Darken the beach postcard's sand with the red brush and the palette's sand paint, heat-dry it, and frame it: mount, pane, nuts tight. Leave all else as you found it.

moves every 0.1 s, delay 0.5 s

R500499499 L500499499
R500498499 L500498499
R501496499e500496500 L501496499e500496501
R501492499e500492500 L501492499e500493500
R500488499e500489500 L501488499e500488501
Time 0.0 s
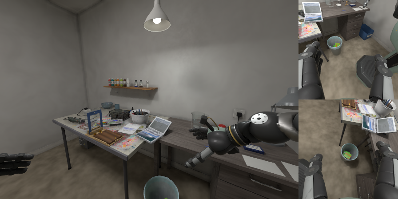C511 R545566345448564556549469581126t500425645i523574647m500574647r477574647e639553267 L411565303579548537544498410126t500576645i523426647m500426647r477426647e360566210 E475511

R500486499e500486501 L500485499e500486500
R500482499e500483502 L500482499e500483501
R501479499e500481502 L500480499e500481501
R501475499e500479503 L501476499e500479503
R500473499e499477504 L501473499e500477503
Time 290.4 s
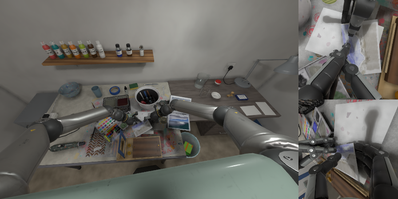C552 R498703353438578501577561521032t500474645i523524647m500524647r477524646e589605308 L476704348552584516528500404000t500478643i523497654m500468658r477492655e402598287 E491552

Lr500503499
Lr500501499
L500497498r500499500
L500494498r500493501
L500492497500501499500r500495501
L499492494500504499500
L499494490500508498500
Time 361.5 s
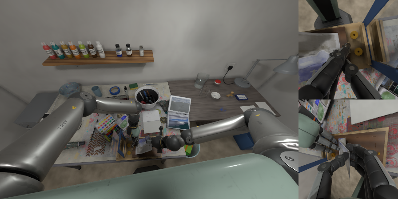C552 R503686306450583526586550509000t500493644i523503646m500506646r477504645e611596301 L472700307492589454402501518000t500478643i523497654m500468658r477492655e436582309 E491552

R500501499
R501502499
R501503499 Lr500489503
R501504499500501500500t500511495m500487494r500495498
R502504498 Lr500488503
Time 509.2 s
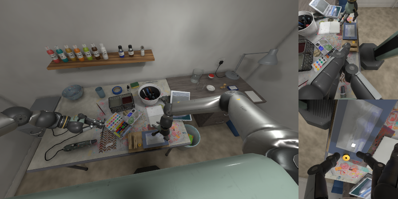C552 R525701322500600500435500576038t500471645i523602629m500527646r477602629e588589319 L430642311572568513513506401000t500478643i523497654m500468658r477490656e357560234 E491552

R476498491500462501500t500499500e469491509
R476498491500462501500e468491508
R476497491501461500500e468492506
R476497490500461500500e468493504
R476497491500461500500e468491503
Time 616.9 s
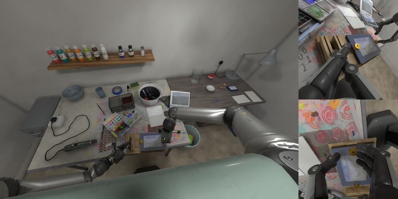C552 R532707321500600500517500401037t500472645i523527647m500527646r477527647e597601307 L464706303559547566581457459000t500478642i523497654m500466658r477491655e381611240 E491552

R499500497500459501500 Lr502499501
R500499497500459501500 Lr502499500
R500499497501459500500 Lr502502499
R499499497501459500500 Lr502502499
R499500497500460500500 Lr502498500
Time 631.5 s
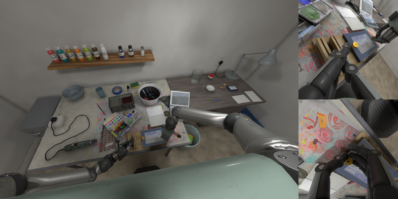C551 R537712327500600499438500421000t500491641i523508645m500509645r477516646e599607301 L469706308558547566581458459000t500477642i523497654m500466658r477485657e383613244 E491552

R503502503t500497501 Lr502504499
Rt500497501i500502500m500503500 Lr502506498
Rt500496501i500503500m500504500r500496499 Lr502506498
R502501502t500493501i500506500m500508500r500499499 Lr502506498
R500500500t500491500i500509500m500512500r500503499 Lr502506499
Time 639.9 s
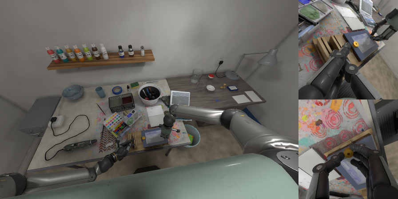C552 R534711330500600500470500405018t500482645i523512646m500518646r477511646e596606305 L469706307559547566581458459000t500477642i523497654m500466658r477494655e383613244 E491552

Lr503490503
Lr503490503
R501500499500508500500 Lr503490503
R502500499500522500500 Lr503490503
R502500499500531500500 Lr503491502
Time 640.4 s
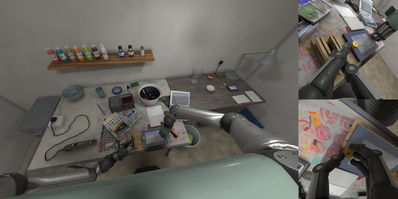C552 R534711330500600500427500431018t500483644i523511646m500518646r477511646e596608302 L470705307558547566581457459000t500477642i523497654m500466658r477488653e383613244 E491552

R503500500499534500500 Lr503491502
R503500499499534500500 Lr503492502
R502500499500535500500 Lr503492502
R502500499500528500500 Lr503490502
R501500499500513500500 Lr503492501
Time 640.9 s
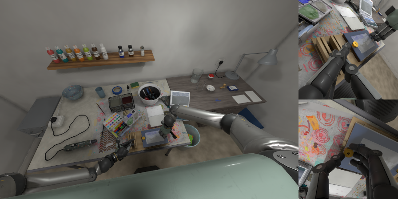C552 R535711330500600500414500449018t500483644i523511646m500518646r477511646e597610300 L470706307559547566581458459000t500477642i523497654m500466658r477489655e383613244 E491552

Lr503493501
Rt500505499 Lr503494501
Lr503494501
R501499499500508500500 Lr503494501
R502499499500522500500 Lr503494501
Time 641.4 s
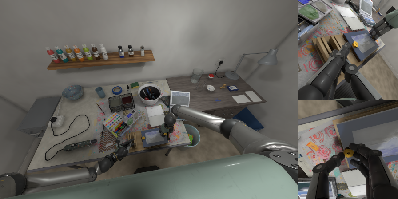C552 R536711330500600500400500503018t500483644i523511646m500519646r477511646e596613296 L470706307559547566581458459000t500477642i523497654m500466658r477488656e383613244 E491552

R502500499500531500500t500503499i500501500m500495499 Lr503495501
R502500498500535500500t500502499r500501500 Lr503495501
R502500498500535500500t500501499i500502500m500496499 Lr503495501
R502500497500535500500 Lr503496501
R501500498500527500500t500502499i500499500m500495499 Lr503496501
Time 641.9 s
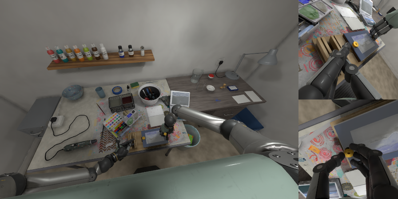C552 R536711330500600500401500512018t500483645i523511646m500519646r477511646e596613296 L470706307558547566581458459000t500477642i523497654m500466658r477489655e383613244 E491552

R501499499500513500500t500504499m500494499r500499500 Lr503496501
Rt500505498i500498499m500494498r500498499 Lr503496501
Rt500504499m500495498r500499499 Lr503497501
Rt500503499i500499500 Lr503497501
R501499499501508500500r500501500 Lr503497501
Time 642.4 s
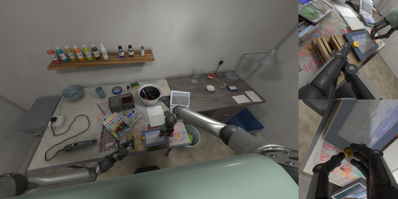C552 R537711330500600500429500571018t500483644i523513646m500519647r477511646e596618290 L470706307558547566581458459000t500477642i523497654m500466658r477490655e383613244 E491552

R501499498500522500500 Lr503497501
R501499497500532500500r500500501e499504494 Lr503497501
R502500497500535500500 Lr503499500
R502500497500534500500m500494498 Lr503502500
R501500497500534501500 Lr503504499
R499499497500527500500 Lr503504499
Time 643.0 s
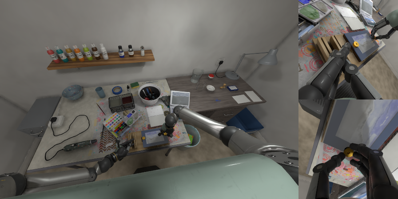C552 R537711329500600500438500579016t500484644i523512646m500518646r477510645e596619288 L470706307558547566581458459000t500477642i523497654m500466658r477490656e383613244 E491552

R499499498500514500500t500502500m500497500 Lr503501499
Lr503499500
Rt500501500m500496499r500501500 Lr503497500
Lr503497500
Rt500501500i500499500m500498500 Lr503498500
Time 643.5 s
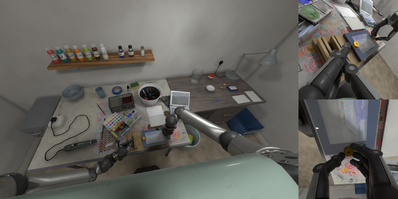C552 R537712328500600500491500600016t500484644i523513646m500517646r477510646e595622284 L469706307558547566581458459000t500477642i523497654m500466658r477489656e384613244 E491552

Rt500501500i500499500m500501500r500499500 Lr503498500
Rt500499500i500501500r500499500 Lr503499500
Rm500501500r500501500 Lr503499500
Rt500498500i500502500m500501500r500502500 Lr503500500
Ri500502500m500502500r500503500 Lr503500500
Rt500495500i500506500m500505500r500506500 Lr503500500
Rt500492500i500511500m500508500r500512500 Lr503500500
Rt500490500i500512500m500508500r500513500 Lr503500501
Rt500493500i500508500m500505500 Lr503500501
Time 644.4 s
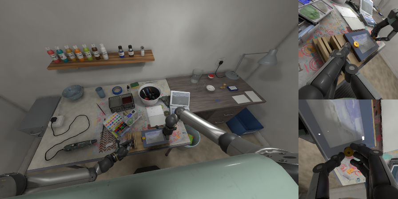C552 R537711328500600500503500600019t500482645i523513647m500520647r477511646e595623284 L470706308558547566581458459000t500477642i523497654m500466658r477491655e384613244 E491552

Rm500501500 Lr503498501
Lr503497501
R499500500500496500500 Lr503497501
R494500501500488500500 Lr503499500
R493499501500476500500m500499500 Lr503499500
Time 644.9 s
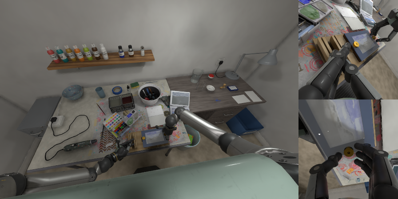C552 R537711328500600500503500600037t500473645i523525647m500528647r477525646e595622284 L469706307558547566581458459000t500477642i523497654m500466658r477491656e384613244 E491552

R496500501500462500500 Lr503498500
R500500500501453500500 Lr503496500
R501499499501451500500 Lr503497500
R501499499500450500500 Lr503499500
R501500500500450500500 Lr503499500
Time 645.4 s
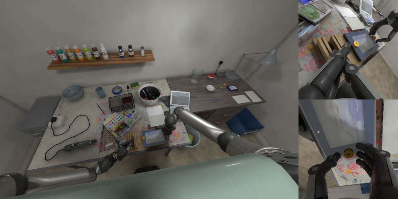C552 R535711328500600500484500599038t500472645i523527647m500528647r477526646e594622286 L469706307558547566581458459000t500477642i523497654m500466658r477489656e383613244 E491552

R501500500500450500500 Lr503500500
R500500499500449500500 Lr503500500
R501500500500450500500 Lr503499500
R502500499500450500500 Lr503499500
R501500499500450500500 Lr503499500
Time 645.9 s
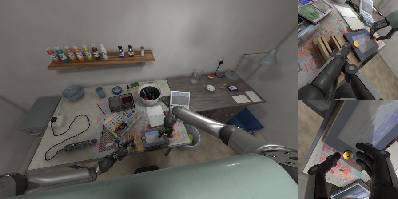C552 R535712329500600500412500548037t500472645i523527647m500527647r477527646e596616292 L469706307558547566581458459000t500477642i523497654m500466658r477490655e383613244 E491552

R501500499500450500500 Lr503499500
R501500499500461500500 Lr503500500
R501500499500481500500 Lr503500500
Lr503500500
Lr503500500
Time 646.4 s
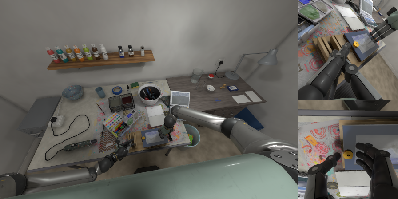C552 R535712329500600500406500466037t500472645i523527647m500527647r477527646e597612297 L469706307558547566581458459000t500477642i523497654m500466658r477491655e384613244 E491552

Rm500501499 Lr503500500
R501500500t500503500i500497500m500496500r500497500 Lr503500500
Rt500507500i500493500m500493500r500494500 Lr503500500
Rt500510500i500490500m500489500r500491500 Lr503500500
Rt500502500i500499500m500499500r500499500 Lr503500500
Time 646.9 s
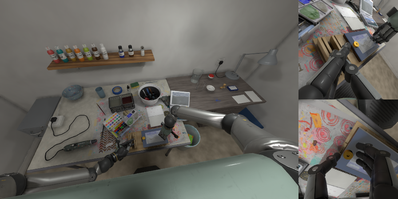C552 R535711329500600500431500428037t500472645i523527647m500527647r477527646e597608301 L469706307558547566581458459000t500477642i523497654m500466658r477492655e384613244 E491552

Rt500511497i500495499m500495499r500495499 Lr503500500
Rt500519492i500490497m500490497r500490497 Lr503500500
R501499500500508500500t500526487i500485495m500485495r500485495 Lr503500500
R500499500500522500500t500523489i500489496m500485495r500489496e499502498 Lr503500500
R499499499500531500500t500522490i500493498m500482494r500493498 Lr503500501
R498499498500535500500m500479493 Lr503500501
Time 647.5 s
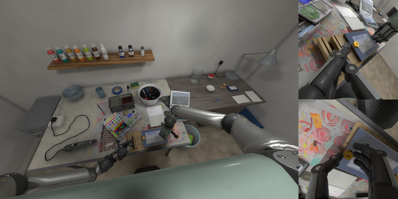C552 R535711329500600500430500428024t500479645i523520646m500520647r477521646e597608301 L469706308558547566581458459000t500477642i523497654m500466658r477492655e384613244 E491552

R498500499501536500500t500519491 Lr503500500
R498500499501536500500m500480493 Lr503499500
R497500501500528500500t500515494i500500501m500482495r500500501 Lr503499500
R498500502500515501500t500511495i500502501m500483495r500502501 Lr503498500
R498500502t500509497i500503502r500503502 Lr503498500
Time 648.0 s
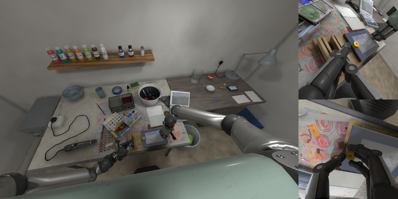C552 R536712329500600499411500455018t500486643i523506642m500522647r477506642e597609300 L469706307558547566581458459000t500477642i523497654m500466658r477491656e383613244 E491552

Rt500508498i500503502m500485496r500503502 Lr503497500
Rt500506498i500503501r500503501 Lr503497500
R498500501501508500500t500505498i500503501m500487496r500503501 Lr503496500
R499500500500522500500t500503499i500504501m500488497r500504501 Lr503496500
R500501499500531500500t500503499m500489497 Lr503496500
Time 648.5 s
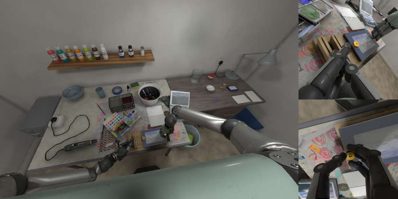C552 R536712329500600499400500498017t500487643i523506643m500522647r477506643e597613296 L469706308558547566581458459000t500477642i523497654m500466658r477492655e383613244 E491552

R500501498500535500500m500488496 Lr503495500
R500501498500536500500t500506498m500487496 Lr503495500
R500501498500536500500t500508498i500499500r500499500 Lr503495500
R501500500500527500500t500509497m500487496 Lr503495499
R502500501501514500500t500509497m500487496r500498500 Lr503494499
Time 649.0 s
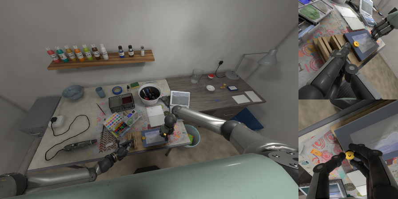C552 R536711329500600500403500525018t500484644i523511645m500521647r477511645e597615294 L469706308558547566581458459000t500477642i523497654m500466658r477492655e384613244 E491552

Rt500507498m500489497r500499500 Lr503493499
Rt500506498i500501500m500490497 Lr503491500
Rt500504499m500491497r500501500 Lr503489500
R502500501500508500500t500502500i500502501m500492498r500502501 Lr503488500
R501500501500522500500t500501500i500502501 Lr503489500
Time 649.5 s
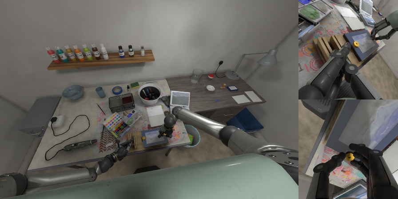C552 R535712328500600500428500569017t500485644i523511645m500519647r477511645e596618290 L470706308558547566581458459000t500477642i523497654m500466658r477492655e384613244 E491552

R501500501500532500500i500502501m500493498e496505496 Lr503488499
R501500501500535500500t500501499i500502500r500502500 Lr503486500
R500500500500535500500i500502500m500494498 Lr503486499
R499500500500535500500 Lr503485499
R501500500500528500500t500504499m500492498 Lr503484499
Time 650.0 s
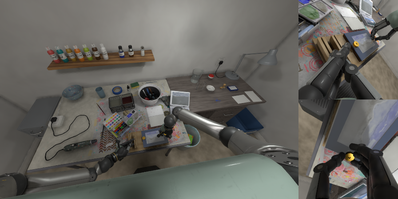C552 R535712328499600500434500575018t500484645i523512645m500519647r477512646e596619289 L470706308559547566581458459000t500477642i523497654m500466658r477488656e384613244 E491552

R502500500500514500500t500506498i500498500m500491498r500498500 Lr503484499
R502500499t500509497i500496499m500490497r500496499 Lr503485499
Rt500508497r500497499 Lr503485499
Rt500506497i500499499m500492497 Lr503485499
Rt500503499i500501500m500496499r500499500 Lr503485499
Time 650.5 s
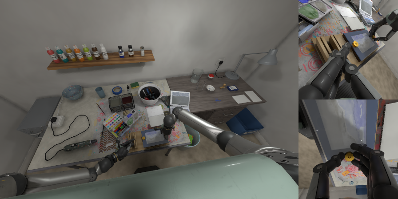C552 R534712328499600500496500600018t500483645i523514646m500519647r477515646e593623285 L470706307559547566580457459000t500477642i523497654m500466658r477485657e384613244 E491552

R502500500t500499500m500499500r500501500 Lr503485499
R501499500i500502501m500501500 Lr503485499
Rt500499500i500502501r500502500 Lr503485499
R501500500t500499500i500502500m500501500r500502500 Lr503485499
Rt500498500i500502500m500501500r500502500 Lr503485499
R501498500t500494500i500506500m500505500r500506500 Lr503485499
R501495500t500490500i500510501m500509499r500509501 Lr503485499
R501492500t500490500i500511501m500509499r500511501 Lr503485499
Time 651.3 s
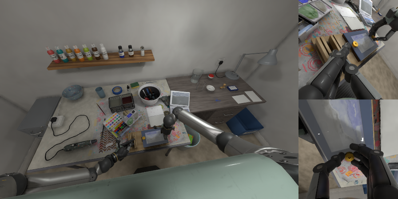C552 R534712329499600500499500600020t500483645i523514646m500520647r477514645e592623285 L470706307559547566580457459000t500477642i523497654m500466658r477484657e384613244 E491552

R502489500m500504500e503495507 Lr503485499
R502488500500497500500m500499500e505491511 Lr503485499
R499490500500492500500i500502500m500498500e504489514 Lr503485499
R496492499500485500500e503486518 Lr503485499
R494494498500478500500i500501500e502483523 Lr503485499
R491496498500471500500e499486520 Lr503485499
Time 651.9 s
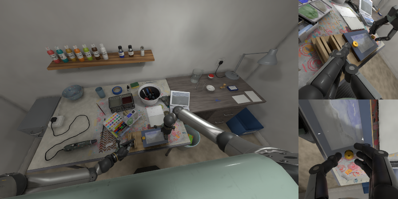C552 R534708329499600500499500600039t500473645i523525646m500529647r477525646e593622286 L470706307559547566580457459000t500477642i523497654m500466658r477483657e383613244 E491552

R489498497500465500500e494492515 Lr503485499
R486500496500462500500 Lr503485499
R487500497500461500500 Lr503485499
R487500497500459500500 Lr503485499
R486500497500459500500 Lr503485499
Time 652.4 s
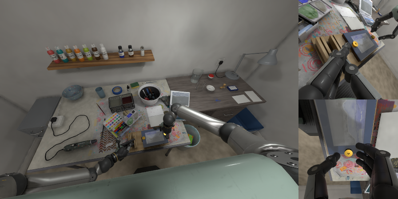C552 R532705329500600500472500596039t500471645i523527647m500527647r477526646e595616293 L470706307559547566580457459000t500477642i523497654m500466658r477483657e383613244 E491552

R486500497500460500500 Lr503485499
R486499497500460500500 Lr503485499
R486499497500459500500 Lr503485499
R486500497501459500500 Lr503485499
R487500497501459500500 Lr503485499
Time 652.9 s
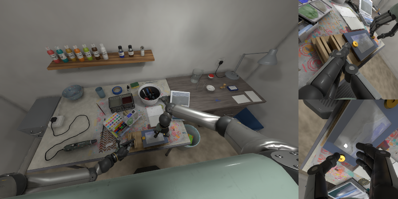C552 R525705327500600500415500553039t500471645i523527647m500527647r477526646e592613300 L470706307559547566580457459000t500477642i523497654m500466658r477483657e383613244 E491552

R487500496500459500500 Lr503485499
R487499497500460500500 Lr503485499
R487500497500461500500 Lr503485499
R486500497500460500500e485490513 Lr503485499
R487500497500459500500 Lr503485499
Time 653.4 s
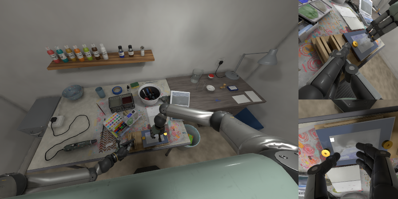C552 R517705326500600500404500472039t500471645i523527647m500527647r477526646e585610306 L470706307559547566580457459000t500477642i523497654m500466658r477483657e384613244 E491552

R487499497500459500500 Lr503485499
R487500497500460500500 Lr503485499
R486500497500460500500 Lr503485499
R487500497500460500500 Lr503485499
R487500497501460500500 Lr503485499
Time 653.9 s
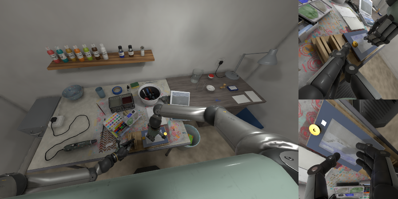C552 R510705324500600500450500413039t500471645i523527647m500527647r477527646e577605312 L470706307559547566580457459000t500477642i523497654m500466658r477483657e384613244 E491552

R487499497501460501500 Lr503485499
R488499497500460500500e485495505 Lr503485499
R487500497500460500500e483494505 Lr503485499
R487500496500459500500 Lr503485499
R488500497500461500500 Lr503485499
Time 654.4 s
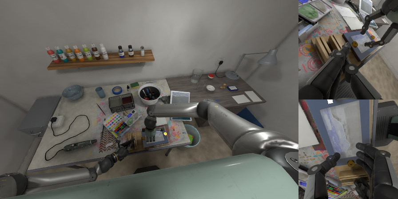C552 R502706323500600500524500403039t500471645i523527647m500527647r477527646e568601317 L470706307559547566580457459000t500477642i523497654m500466658r477483657e384613244 E491552

R488500497500465500500 Lr503485499
R490501498500470500500 Lr503485499
R494502499500478500500 Lr503485499
R496503498500486501500 Lr503485499
R498504499500492501500 Lr503485499
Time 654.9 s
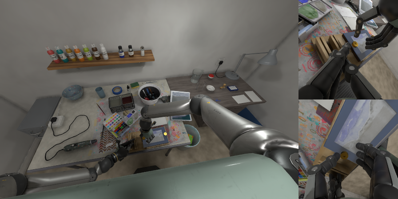C552 R495706322500600500584500445039t500471645i523527647m500527647r477527646e559597320 L470706307559547566580457459000t500477642i523497654m500466658r477483657e384613244 E491552

R500505499 Lr503485499
R500505499 Lr503485499
R501504500 Lr503485499
Lr503485499
Lr503485499
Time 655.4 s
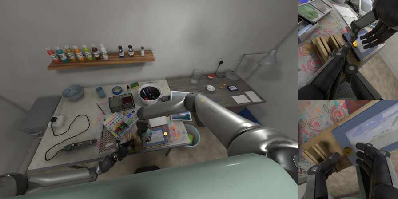C552 R491707321500600500598500479039t500471645i523527647m500527647r477527646e554595321 L470706307559547566580457459000t500477642i523497654m500466658r477483657e384613244 E491552

R501500499 Lr503485499
Lr503485499
Lr503485499
R500501500 Lr503485499
R500503501t500505499i500497500m500497500r500498500 Lr503485499
R500504501t500501500i500499500m500498500r500499500 Lr503485499
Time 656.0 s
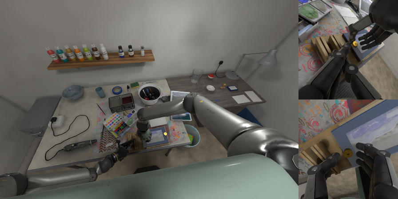C552 R491709321500600500598500480039t500471645i523527647m500527647r477527646e553596321 L470706307559547566580457459000t500477642i523497654m500466658r477483657e384613244 E491552

R501505501t500504500i500496500m500495500r500496500 Lr503485499
R501504500t500506500i500493500m500493500r500493500 Lr503485499
Rt500509500i500490500m500495500r500490500 Lr503485499
Rt500504500i500495500m500495500r500495500 Lr503485499
R500500500t500504500i500495500m500495500r500495500 Lr503485499
Rt500499500m500495500 Lr503485499
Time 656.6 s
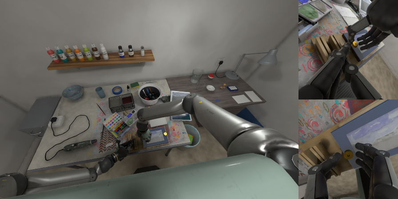C552 R491711322500600500598500480034t500473645i523525647m500525647r477525646e552597320 L470706307559547566580457459000t500477642i523497654m500466658r477483657e384613244 E491552

Rt500509497i500495499m500496499r500496499 Lr503485499
Rt500519492i500491496m500491496r500492496 Lr503485499
R500500500500507500500t500526488i500488495m500487495r500488495 Lr503485499
R502500499500521500500t500518493i500494498m500489496r500494498 Lr503485499
R503500499500531500500t500514494i500497499m500485495r500497499 Lr503485499
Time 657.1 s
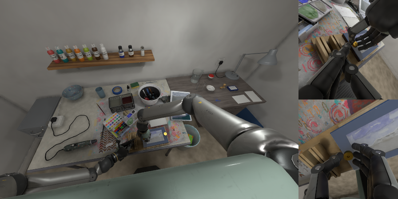C552 R491711322500600500598500480022t500479645i523516647m500519647r477516646e552597320 L470706307559547566580457459000t500477642i523497654m500466658r477483657e384613244 E491552

R504500498500535500500t500513494m500482494r500497499 Lr503485499
R504500497500536500500t500514494i500498500m500480494r500496499 Lr503485499
R504501498500535500500t500512495i500499500m500482494r500499500 Lr503485499
R504501498500527499500t500511496i500501501m500483495 Lr503485499
R502501497499514500500t500508497i500502501m500487496r500501501 Lr503485499
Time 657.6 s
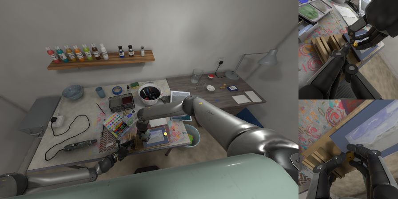C552 R491711322500600500589500455017t500486643i523506643m500521647r477508643e554599318 L471706307559547566580457459000t500477642i523497654m500466658r477483657e384613244 E491552

Rt500506498i500503501m500489496r500501501 Lr503485499
Rt500504499i500503501m500490497r500502501 Lr503485499
Rt500503499i500503501m500491497 Lr503485499
R501502497500508500500t500502500i500503501m500492497r500503501 Lr503485499
R501502498500522500500t500501500i500503501 Lr503485499
